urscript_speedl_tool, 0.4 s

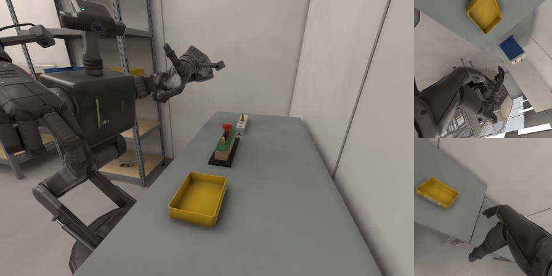R -225 144 252, 0 100 0, 93 0 -36, 96, tips 15 -12 123, 23 106 124, 6 106 125, -10 40 66, -21 39 60. L -110 43 505, -32 -39 -86, 21 -92 33, 96, tips 15 12 123, 23 -106 124, 6 -106 125, -10 -40 66, -21 -39 60. Base. Camera 351, 0 40 92, 100 0 0

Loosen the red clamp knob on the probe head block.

speedl(in_tool([0.000, 0.000, 0.000, 0.00, 0.00, 0.00]), a=5) # right
rq_move(0) # right
set_thumb([0.000, 0.000, 0.000]) # right
set_index([0.000, 0.000, 0.000]) # right
set_middle([0.000, 0.000, 0.000]) # right
set_ring([0.000, 0.000, 0.000]) # right
set_little([0.000, 0.000, 0.000]) # right
speedl(in_tool([0.149, 0.025, -0.098, -1.01, 1.59, -1.99]), a=5) # left
rq_move(0) # left
set_thumb([0.000, 0.000, 0.000]) # left
set_index([0.000, 0.000, 0.000]) # left
set_middle([0.000, 0.000, 0.000]) # left
set_ring([0.000, 0.000, 0.000]) # left
set_little([0.000, 0.000, 0.000]) # left
set_base([0.000, 0.000, 0.000])
